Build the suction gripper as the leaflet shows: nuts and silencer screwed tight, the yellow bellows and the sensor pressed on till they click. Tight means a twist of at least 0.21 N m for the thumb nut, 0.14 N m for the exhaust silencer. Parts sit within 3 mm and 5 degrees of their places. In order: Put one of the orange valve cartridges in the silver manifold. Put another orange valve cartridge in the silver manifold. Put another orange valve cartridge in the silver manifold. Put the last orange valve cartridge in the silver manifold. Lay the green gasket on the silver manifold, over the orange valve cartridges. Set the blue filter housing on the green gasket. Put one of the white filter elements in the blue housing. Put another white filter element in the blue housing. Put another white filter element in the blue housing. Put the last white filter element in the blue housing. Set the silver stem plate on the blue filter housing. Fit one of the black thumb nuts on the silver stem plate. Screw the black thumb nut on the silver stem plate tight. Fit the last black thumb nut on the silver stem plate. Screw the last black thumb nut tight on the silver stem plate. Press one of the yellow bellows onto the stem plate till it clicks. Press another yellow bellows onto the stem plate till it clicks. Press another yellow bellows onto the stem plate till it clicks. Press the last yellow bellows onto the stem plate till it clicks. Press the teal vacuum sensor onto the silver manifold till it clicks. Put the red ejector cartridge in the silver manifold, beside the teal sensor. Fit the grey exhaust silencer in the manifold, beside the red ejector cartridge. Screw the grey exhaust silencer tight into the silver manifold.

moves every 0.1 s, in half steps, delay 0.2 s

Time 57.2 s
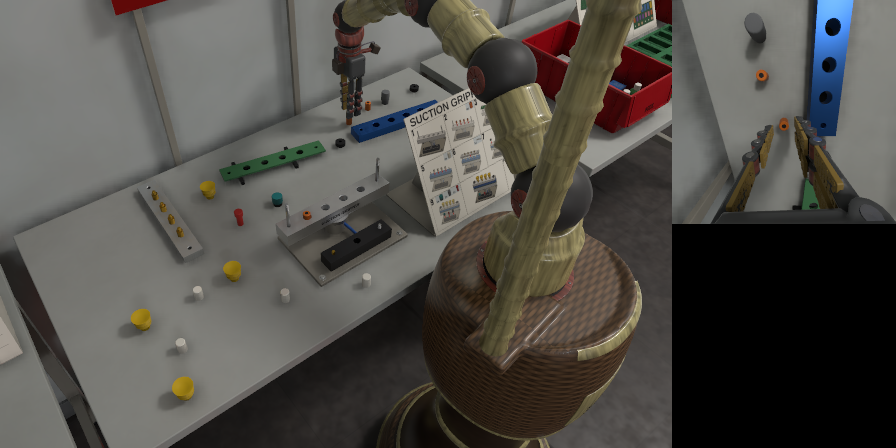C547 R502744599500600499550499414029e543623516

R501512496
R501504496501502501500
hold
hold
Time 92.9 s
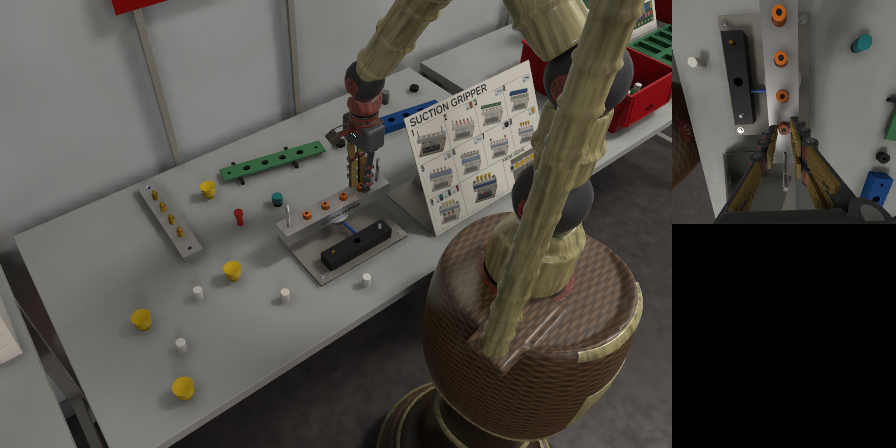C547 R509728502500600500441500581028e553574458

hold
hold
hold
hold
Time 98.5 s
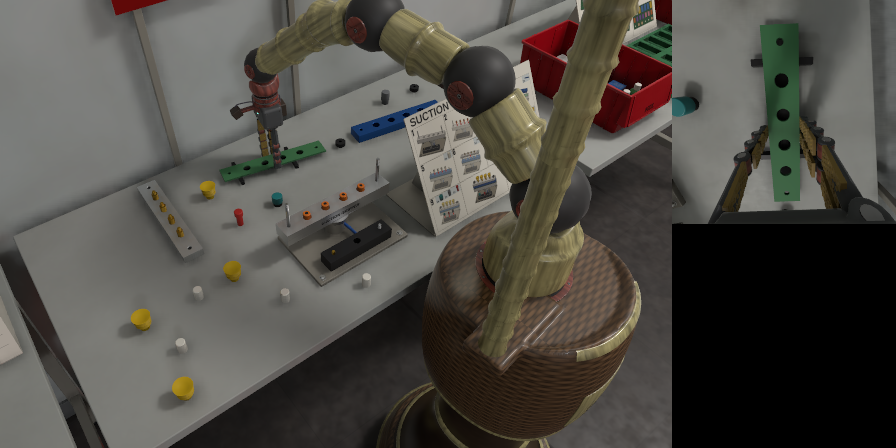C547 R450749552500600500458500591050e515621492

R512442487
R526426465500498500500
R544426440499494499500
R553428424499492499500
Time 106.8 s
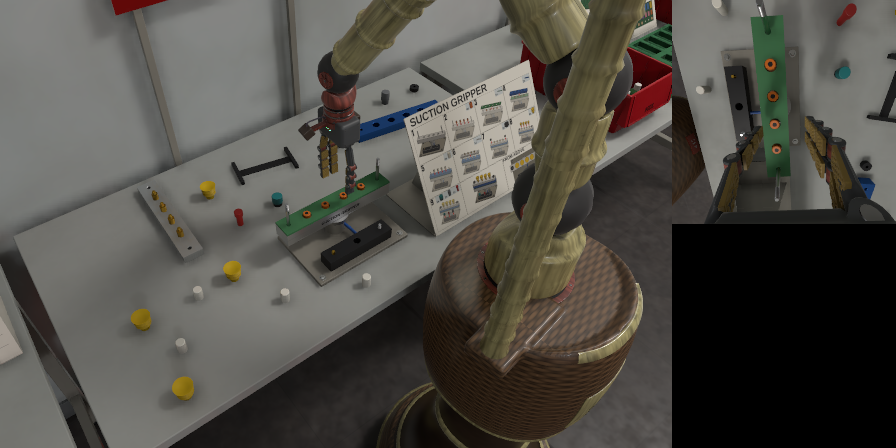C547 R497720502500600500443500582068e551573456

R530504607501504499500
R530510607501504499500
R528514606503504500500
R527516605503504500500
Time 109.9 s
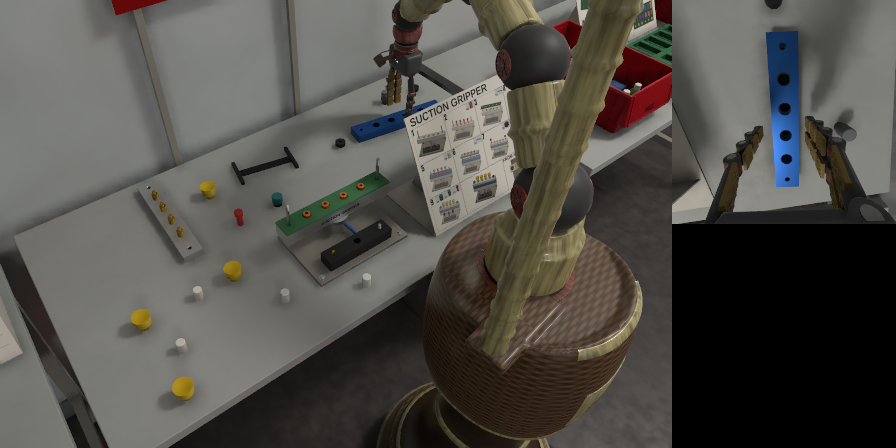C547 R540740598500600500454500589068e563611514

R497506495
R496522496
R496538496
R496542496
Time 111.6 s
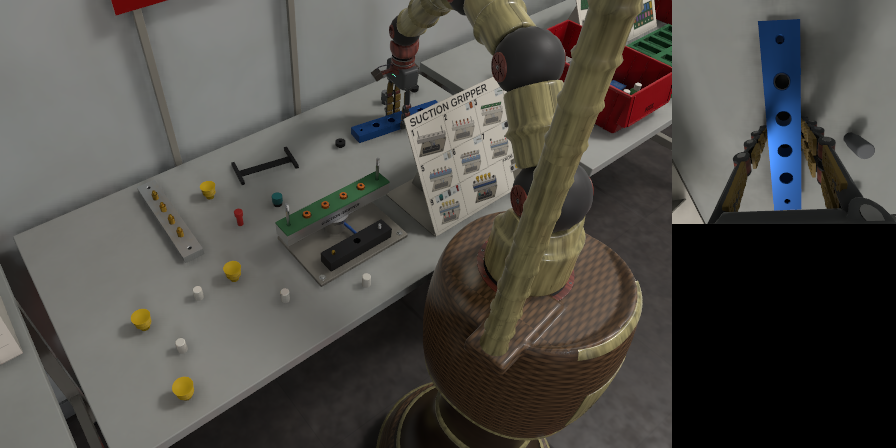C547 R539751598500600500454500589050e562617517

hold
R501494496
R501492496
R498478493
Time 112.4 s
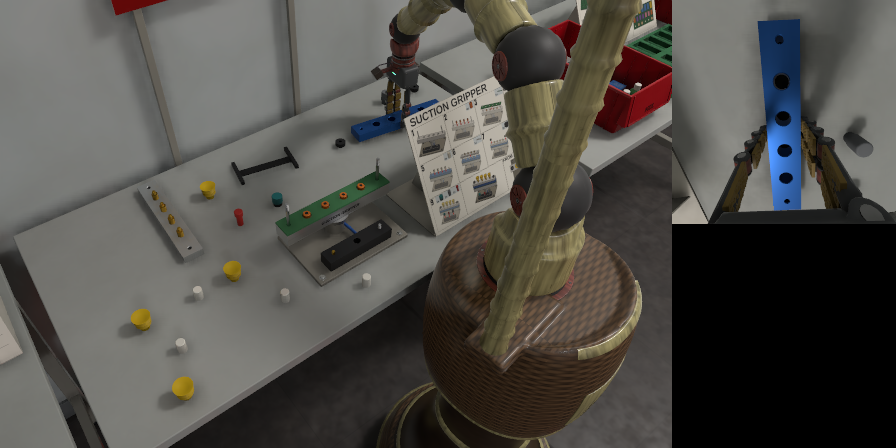C547 R539746596500600500454500589050e562612513

R452446413500496500500
R444454409499496499500
R441458410497496500500
R440456411497496500500
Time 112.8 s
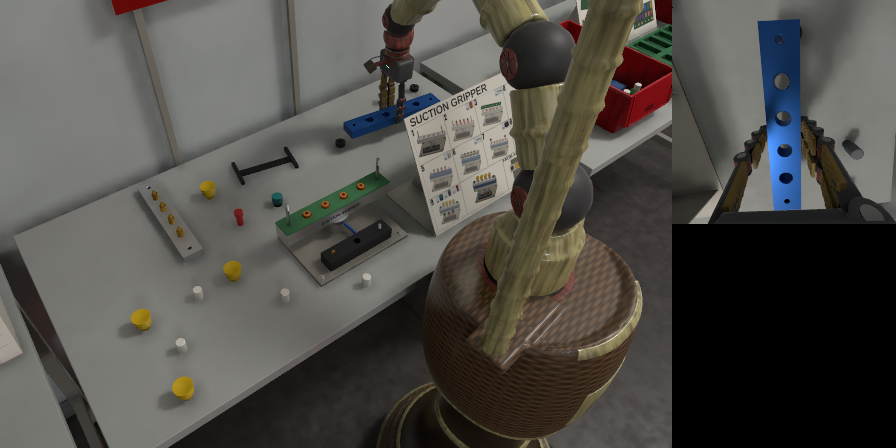C547 R531735581500600501452499588050e558598501

R440456411497496500500
R439456410500496500500
R439456410499496501500
R439456410499496501500
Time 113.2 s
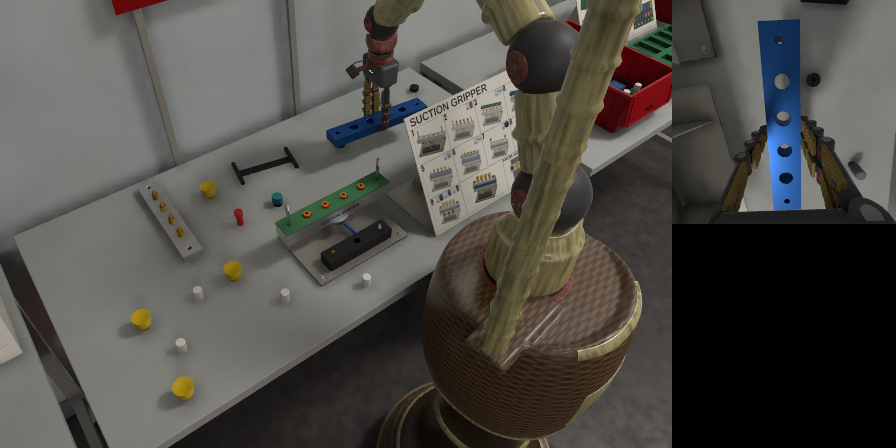C547 R518727563500600500450500587050e553589489

R440456408497496500500
R443458408497496500500
R447458407499496501500
R451456405499496501500
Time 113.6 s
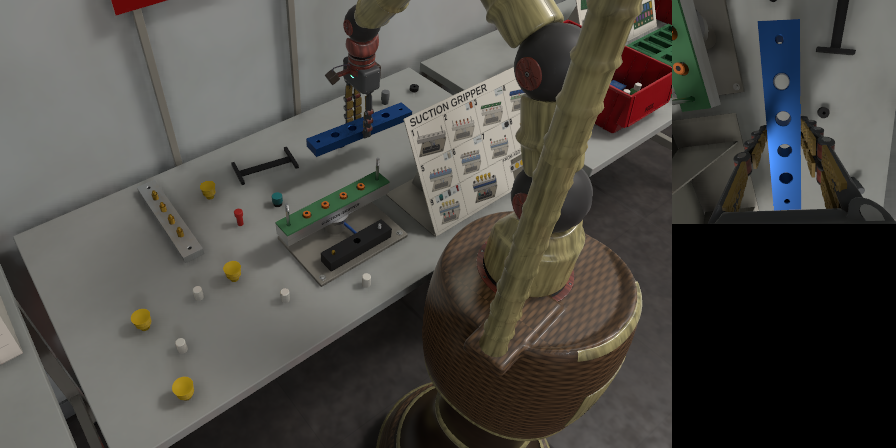C547 R506719544501600500448500585050e550581476

R457456402500496500500
R464456400500496500500
R469456397497496500500
R476458395497496500500
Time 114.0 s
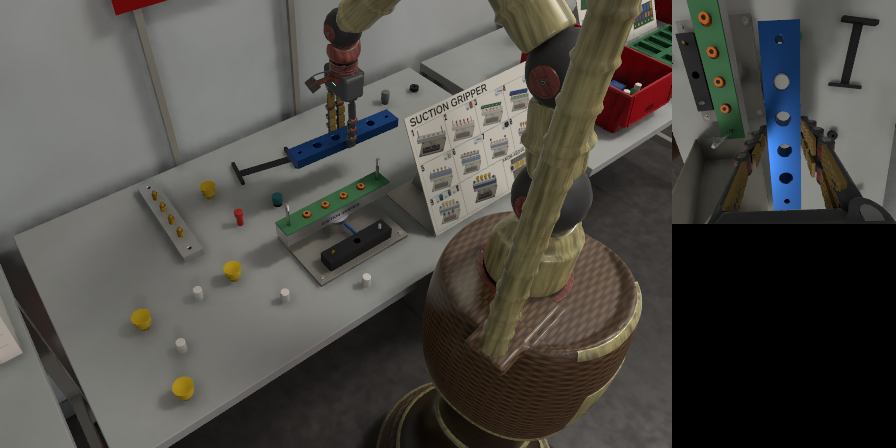C547 R496712525501600501445499584050e551574462

R486462393497496500500
R495472398499496501500
R502486411499496501500
R505500432
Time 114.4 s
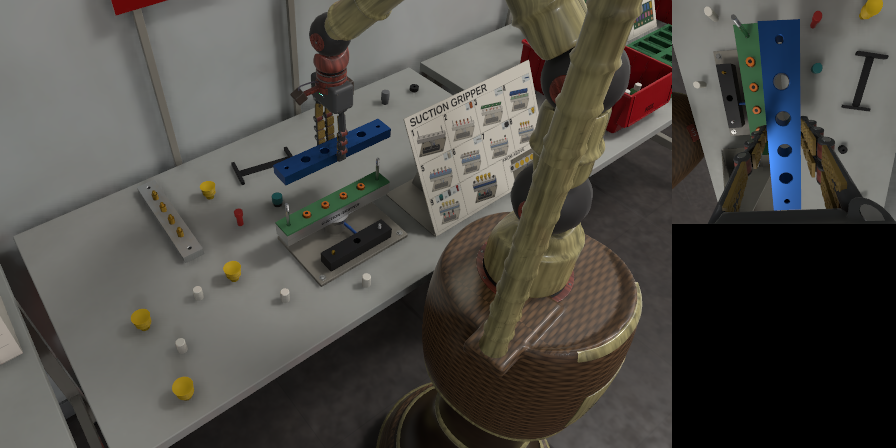C547 R492705503501600501443500582050e555568449

R505510456497498500500
R504510477
R504504490
hold
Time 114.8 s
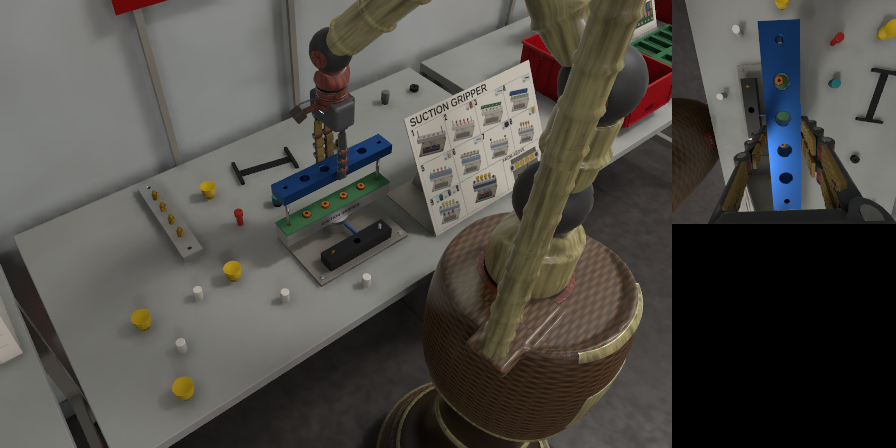C547 R493706490500600500441500581050e557568445

hold
hold
hold
hold
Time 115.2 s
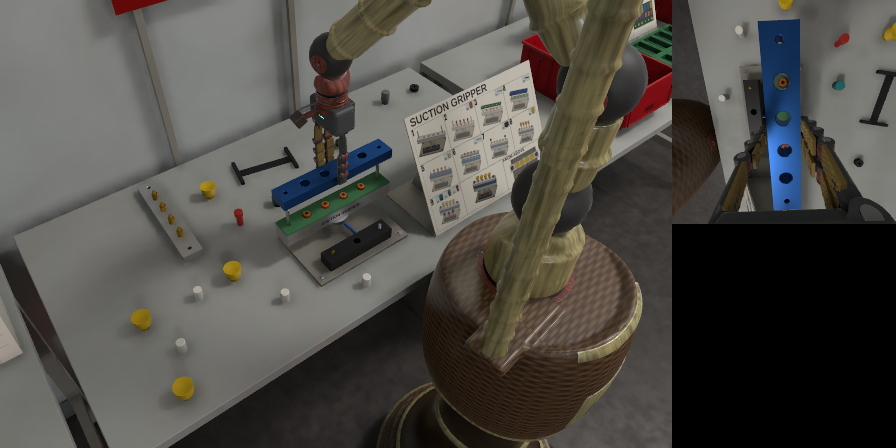C547 R493707489500600500441500581050e557567444

hold
hold
R506496503
hold
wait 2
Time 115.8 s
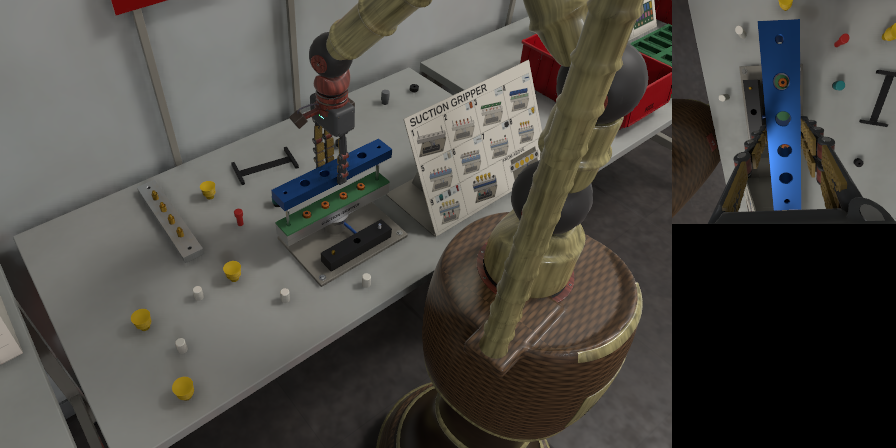C547 R493707489500600500441500581050e557568445

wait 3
R503496500
R500500500
R500504500501500499500
R500506500
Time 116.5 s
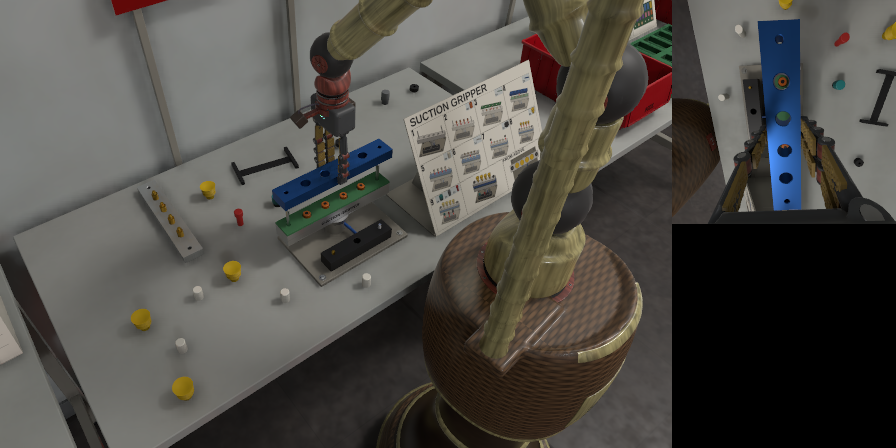C547 R493707489500600500441500581050e556568445

R503506500
R503504500
R506504500
R504506498
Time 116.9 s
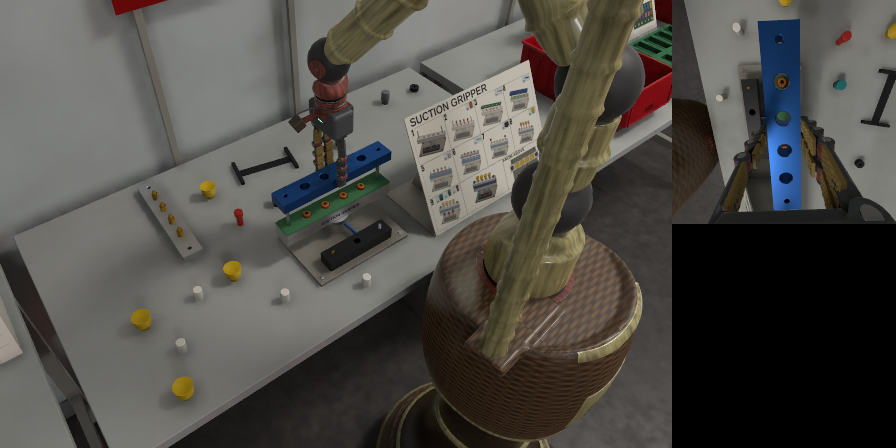C547 R492710490501600501441500581050e555569446

R503508500
R503506500
R503506500
R503506500
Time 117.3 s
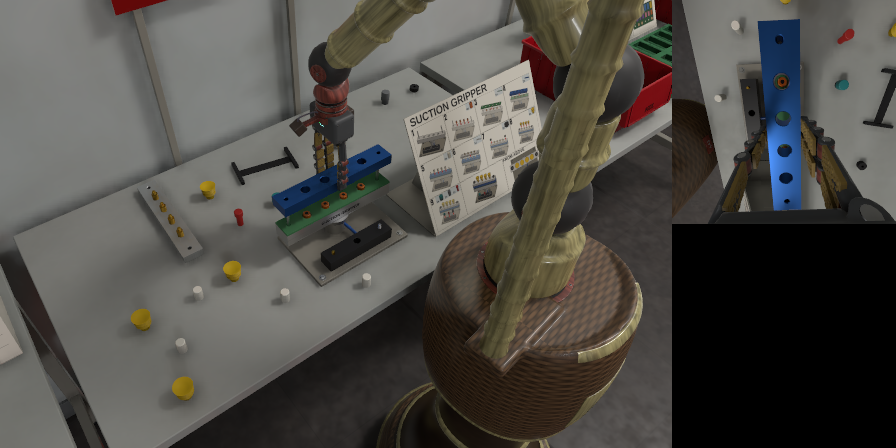C547 R493712489501600500441500581050e554569447

R503506500
R503504500
R503504500
R503504500
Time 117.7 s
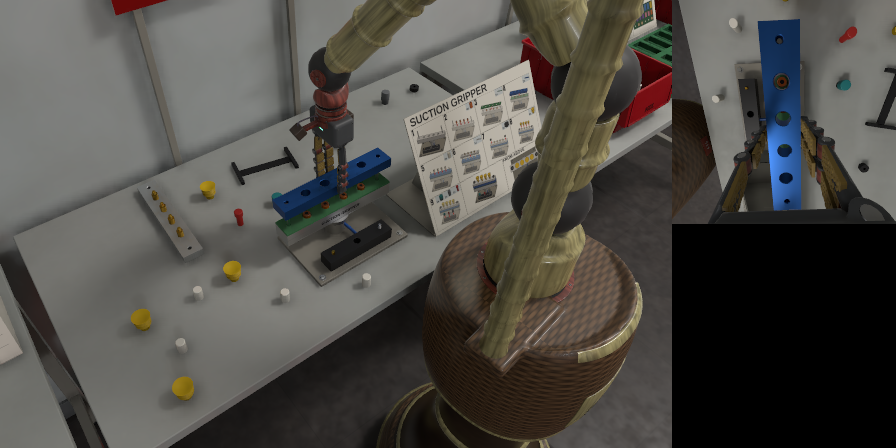C547 R493715489501600500441500581050e552570448

R503506500
R504506501
R504506501
R503506500
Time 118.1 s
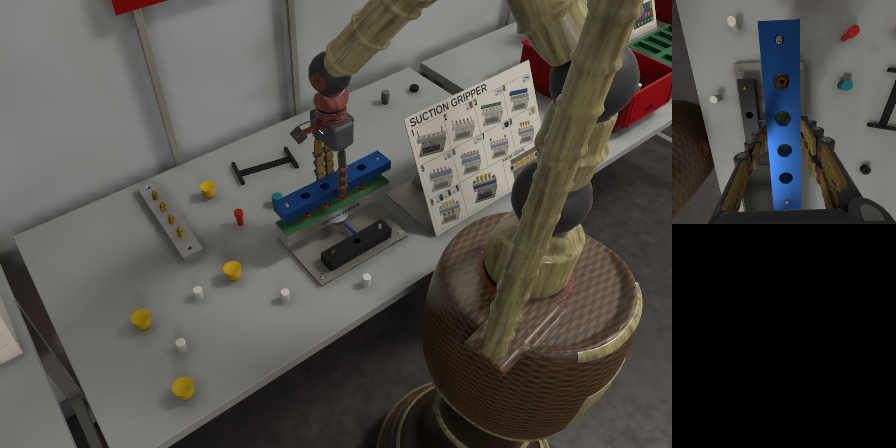C547 R493717489501600501441500581050e551571448

R503506500
R503506500
R503506500
R503506500
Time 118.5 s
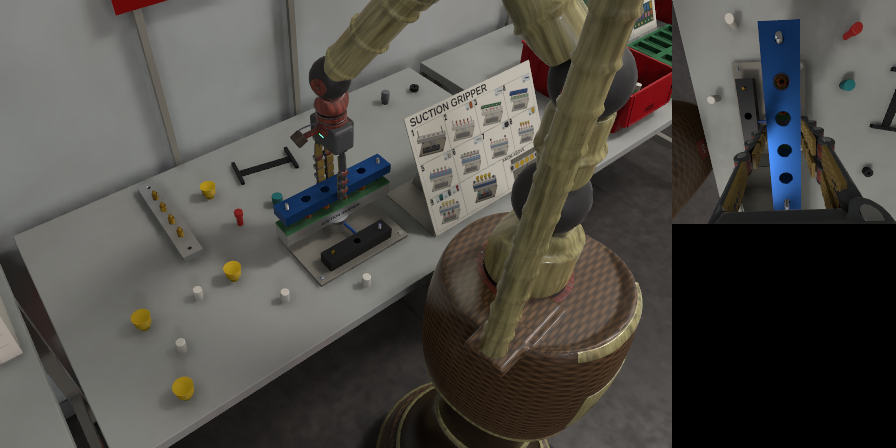C547 R493719490501600500442500581050e550572449

R503506500
R503504500
R503504500
R503504500
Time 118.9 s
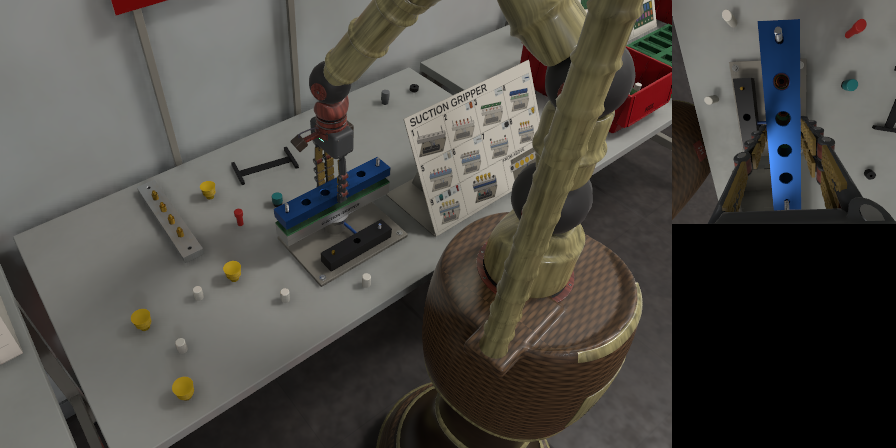C547 R493722490501600500441500581050e548573450

R503506500
R503506500
R503506500
R503506500
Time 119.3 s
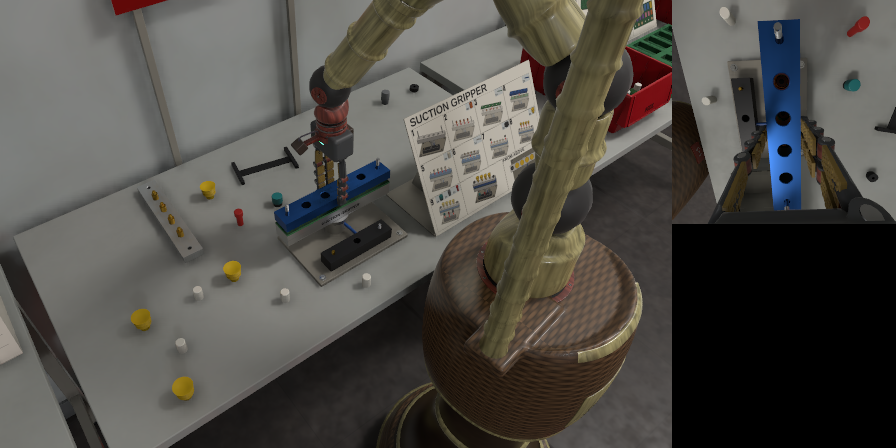C547 R493724490501600501442500581050e547574451

R503504500
hold
hold
R503494500500500500500
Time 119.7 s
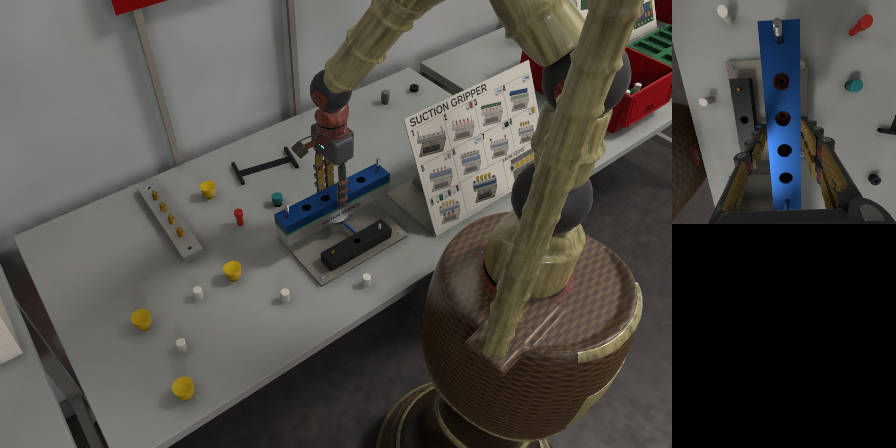C547 R493726490501600500442500581050e547575452

hold
hold
hold
R503498500500500500512
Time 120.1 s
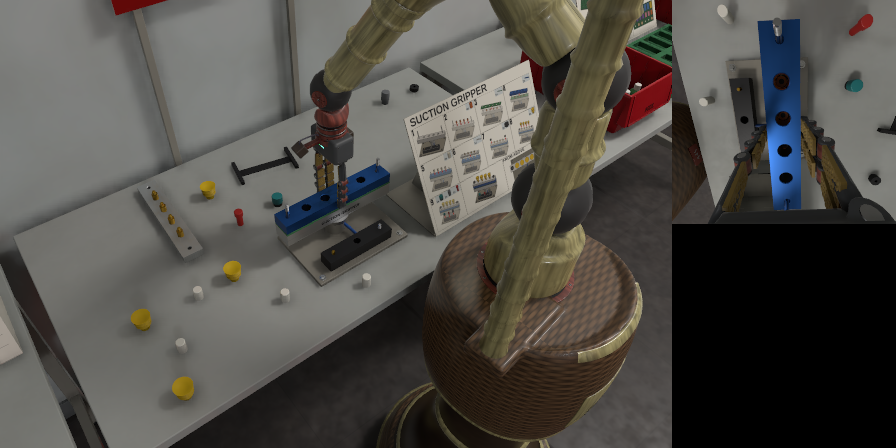C547 R493726490501600500442500581050e547575452

hold
hold
hold
hold
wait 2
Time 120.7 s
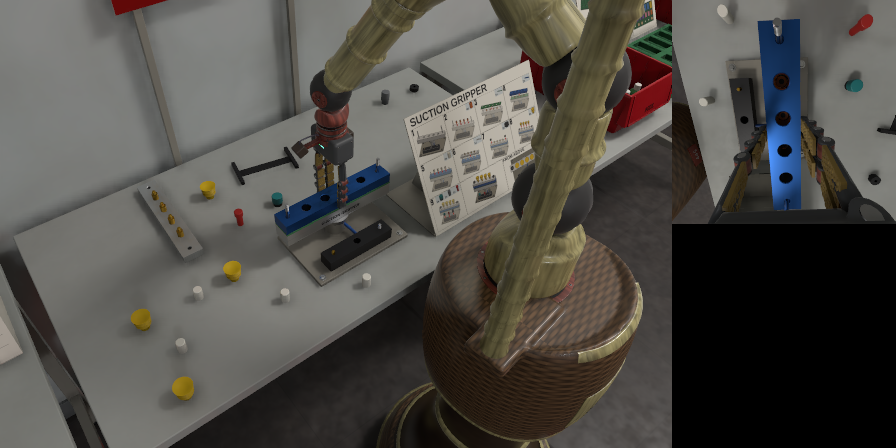C547 R493726490501600500442500581052e547575452

hold
hold
R503494500
R503492500
R504472498
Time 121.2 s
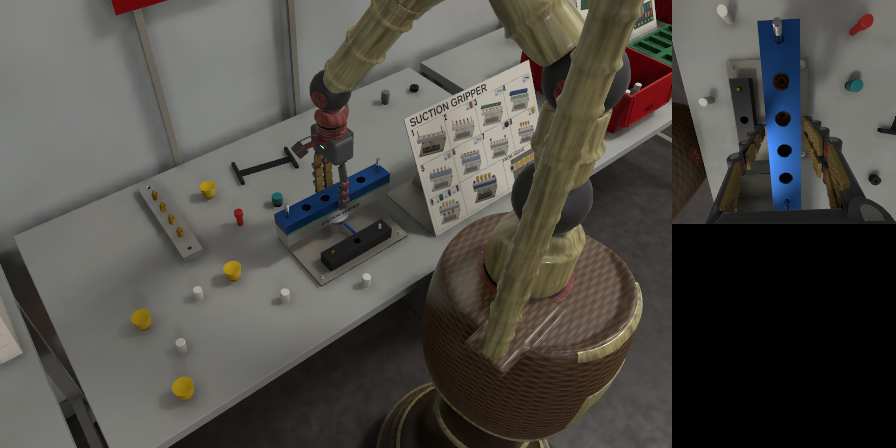C547 R493726490501600500442500581062e547575452

R508452494
R513442477
R520450456
R532472429
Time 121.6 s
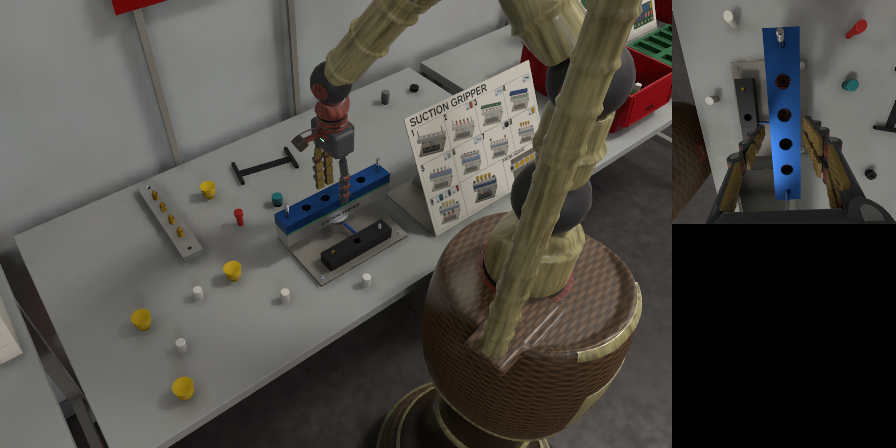C547 R493718488501600500442500581062e552571448

R539496406
R543524399
R542542403
R536560412
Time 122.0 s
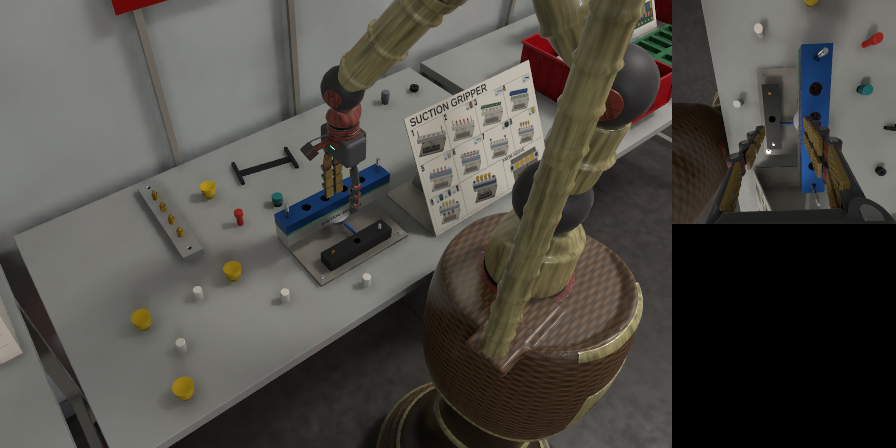C547 R501717470501600501441499581062e560567438

R534572417496500502500
R530574430
R527568441
R519552458499500501500
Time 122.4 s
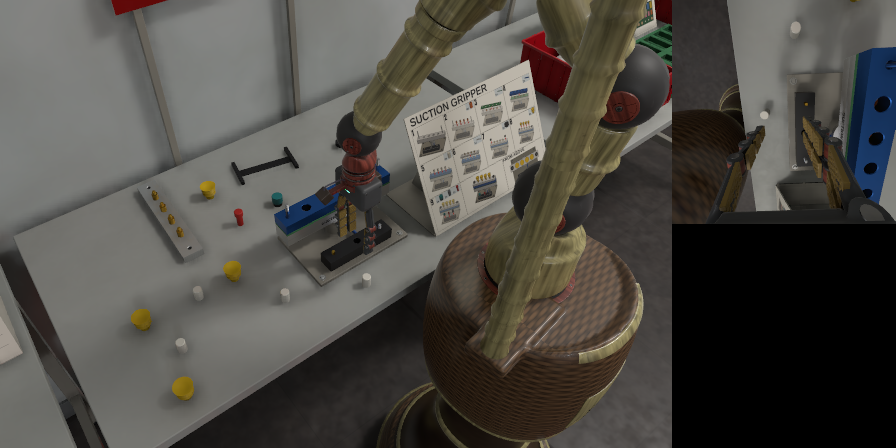C547 R507731454501600501441500581062e556571435

R513538477
R507520490
R504510496
hold
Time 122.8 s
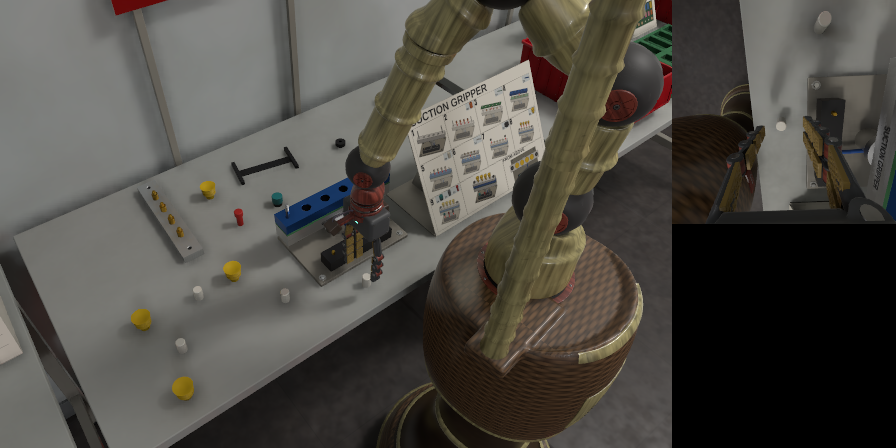C547 R510740448501600500441500581062e550575435

hold
hold
R504500501500500500468
R507504501
R511516499
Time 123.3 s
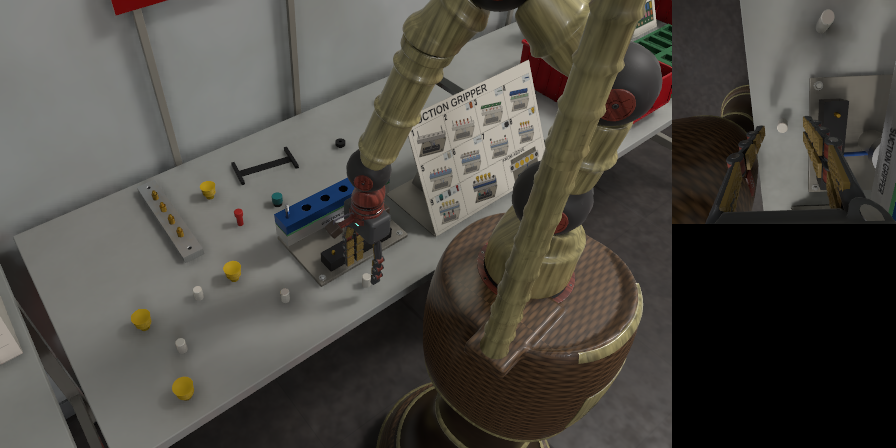C547 R510740447500600500441500581062e549575436

R513526498
R510528498
R506522500
R503512500
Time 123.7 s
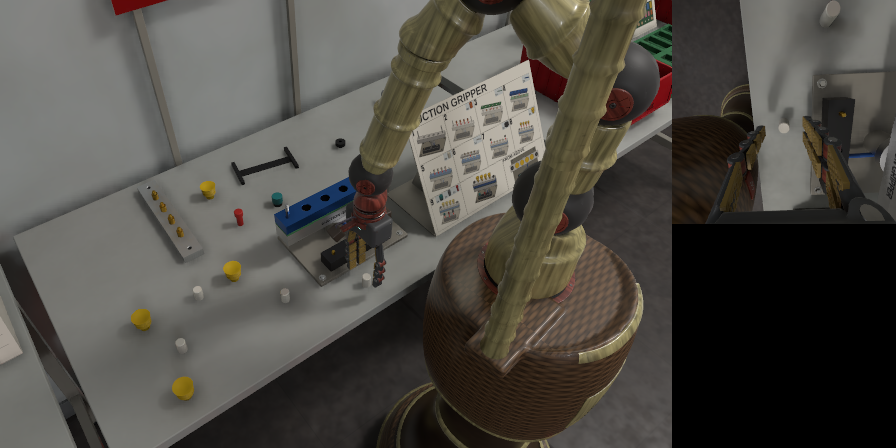C547 R512745447501600500441500581054e545578437

R503504500
hold
hold
R503498500500500500484
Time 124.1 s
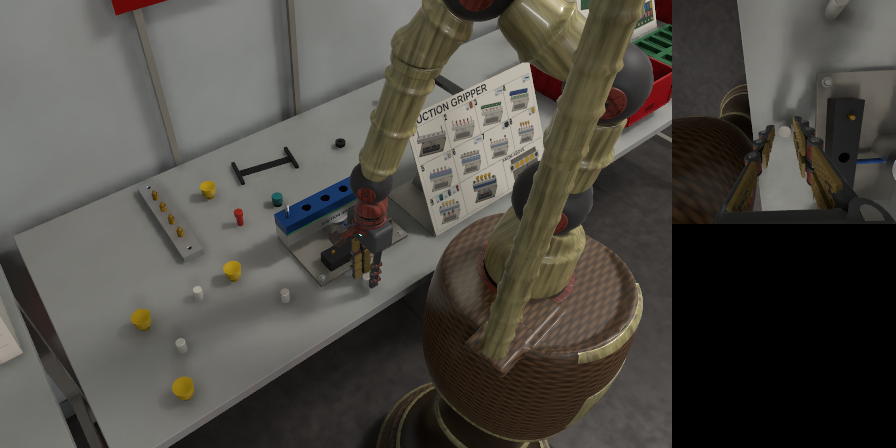C547 R512747447501600500441500581030e544579437

hold
hold
hold
hold
hold
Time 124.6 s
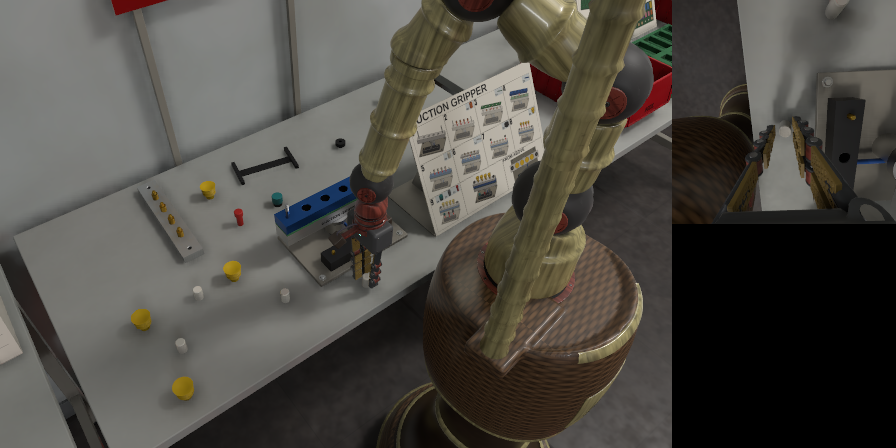C547 R512748447501600500441500581022e544579438

hold
hold
R501494499
R503492500
R503480503
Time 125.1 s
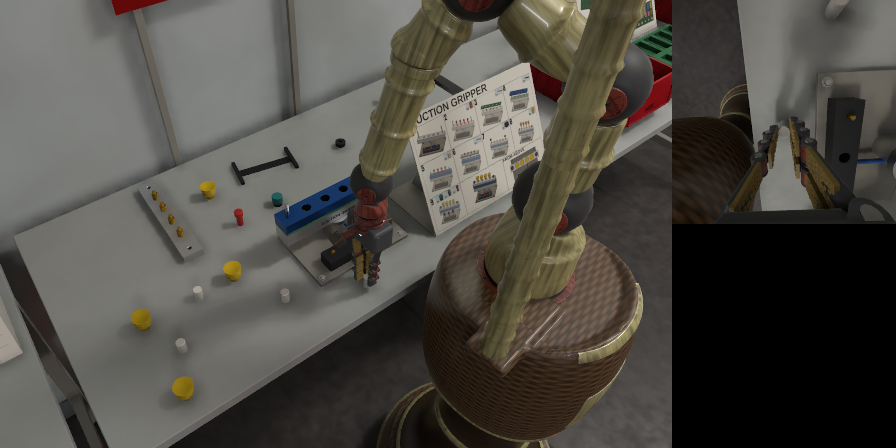C547 R512747447501600500441500581018e544579437

R503464505
R501444520
R501428541
R500422562500500500500
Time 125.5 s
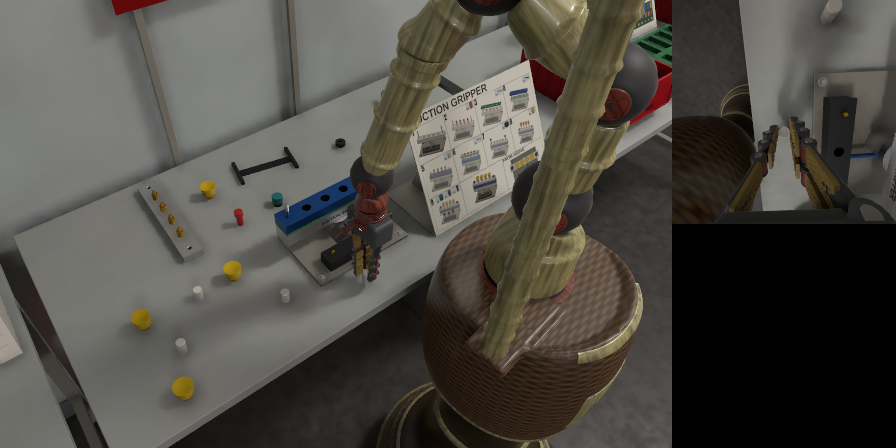C547 R512741449500600500441500581018e550575436

R500426578
R499432585
R499434588
R498434589
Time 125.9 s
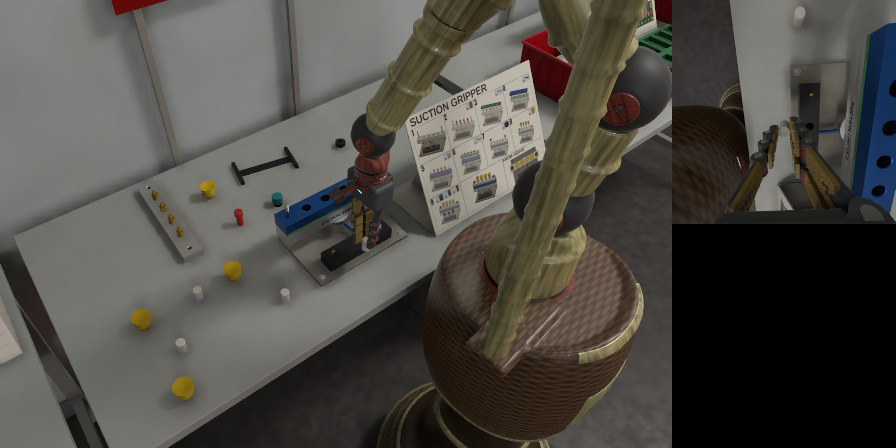C547 R511726463499600499441500581018e561569438

R500434589
R499442594
R498454598
R498472595
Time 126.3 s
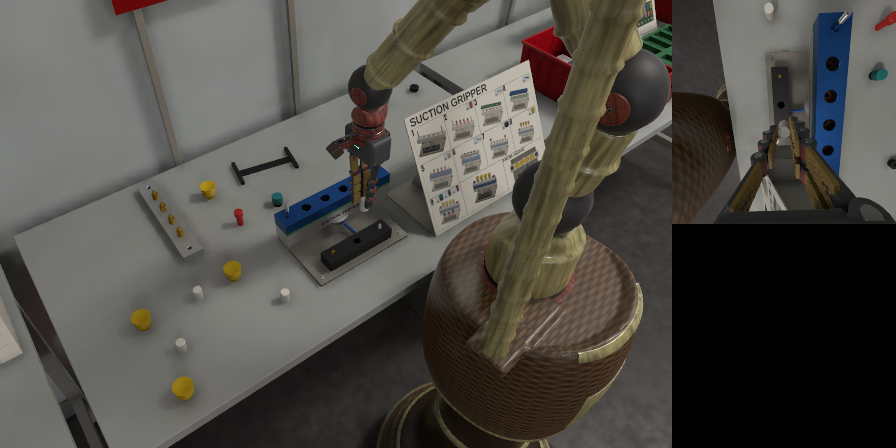C547 R510714481499600499441500581018e565566440

R500492584
R500508562
R502514540
R502512518
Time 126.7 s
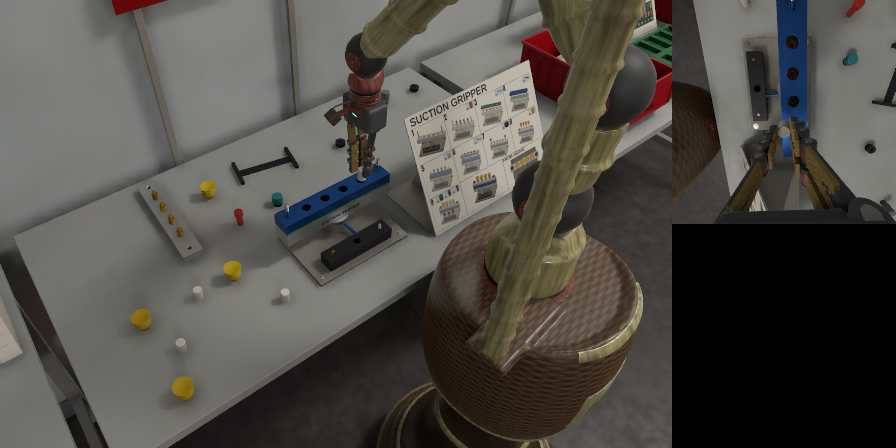C547 R509711498500600499441501581018e562567448

R503504508
R503500503
hold
hold
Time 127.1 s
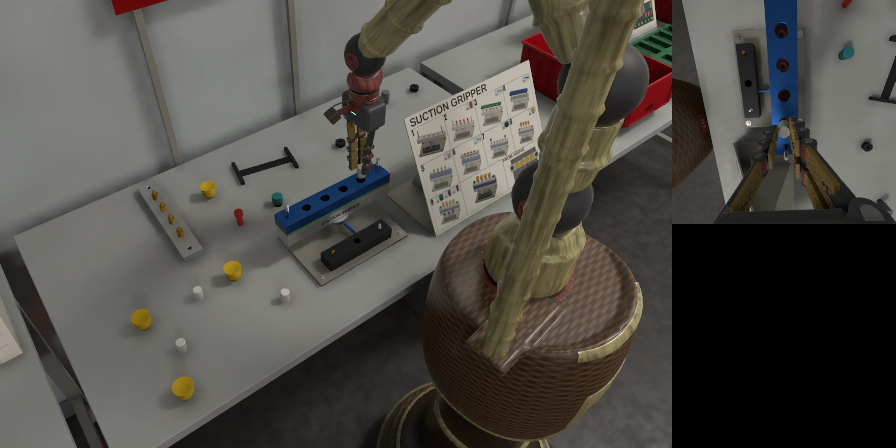C547 R509713501500600500441500581018e561568450

hold
hold
hold
hold
R503498500
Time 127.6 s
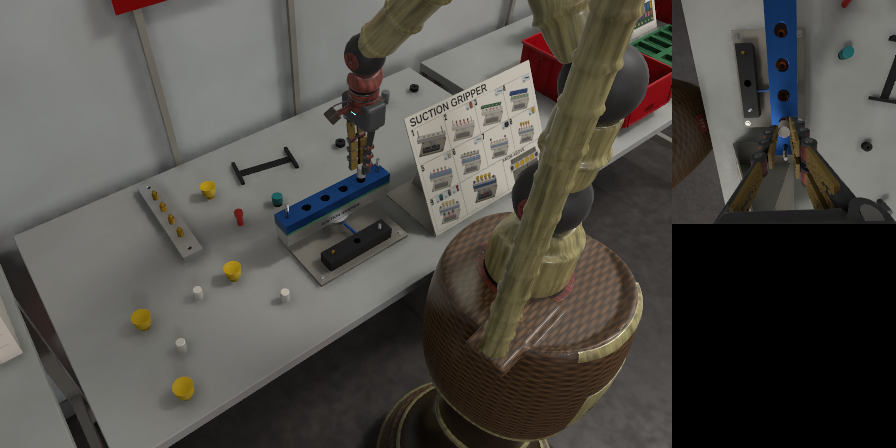C547 R509713501500600500441500581018e560568450

R501502501501500499500
R501506501
R501508501
R503508500
R503506500
R503506500
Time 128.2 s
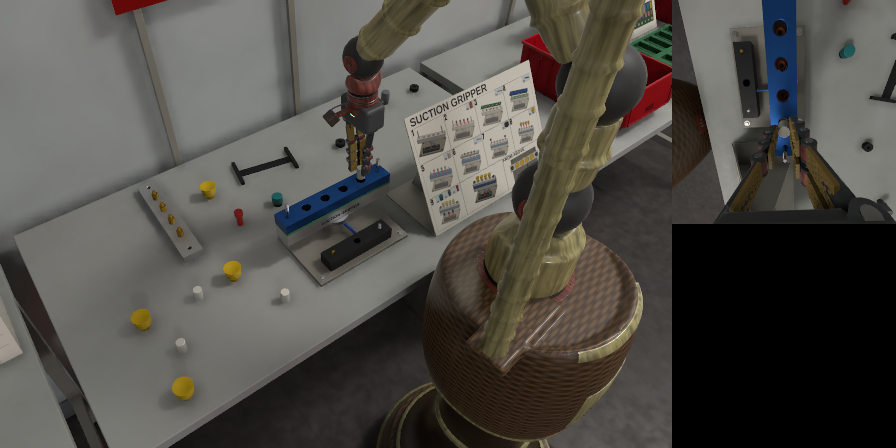C547 R508715501501600500441500581018e559569451

R503508500
R503508500
R503508500
R504508498
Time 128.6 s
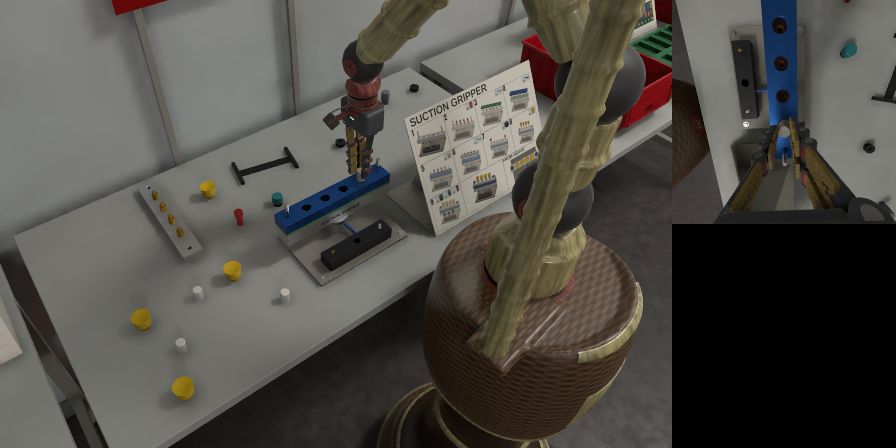C547 R509717501501600500441500581018e558570452

R504508498
R503508500
R503508500
R503506500
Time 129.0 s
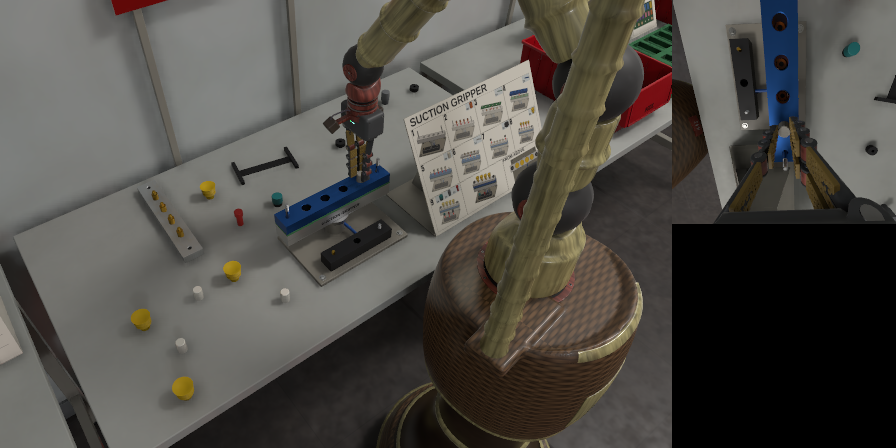C547 R509719501501600501441500581018e557571453

hold
hold
hold
R503496500500500500521
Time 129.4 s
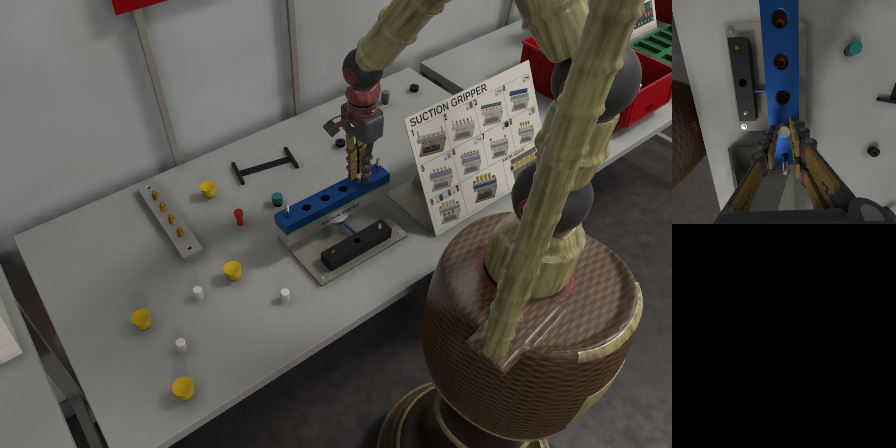C547 R509721501501600501441500581018e556571454

hold
hold
hold
hold
hold
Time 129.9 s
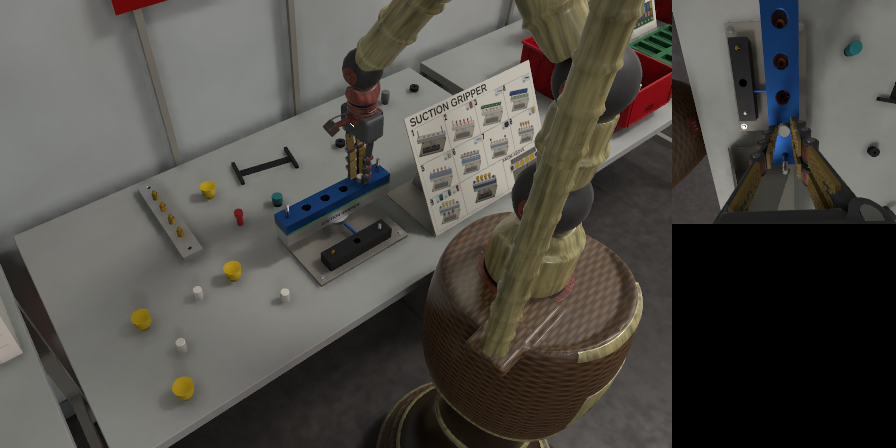C547 R509721501501600501441500581029e556571454

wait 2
R503496500
R503492500
R501480499
R500460494
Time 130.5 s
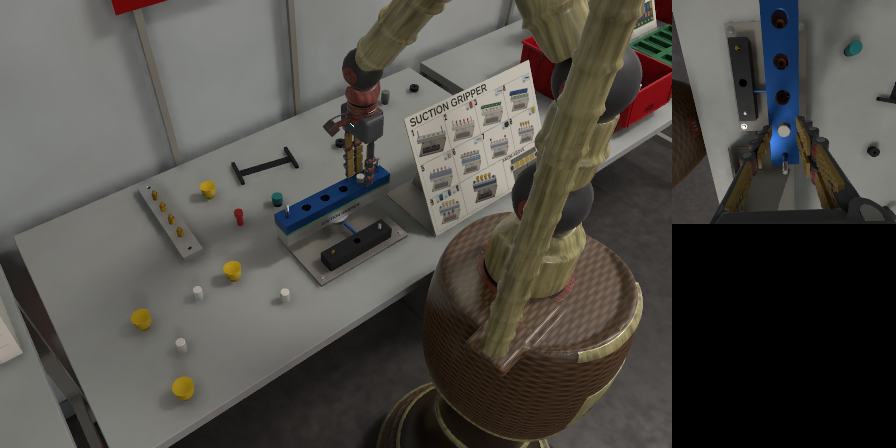C547 R509721501501600501441500581040e557571453

R489450479
R475454456500498500500
R457470434
R443484419500496500500
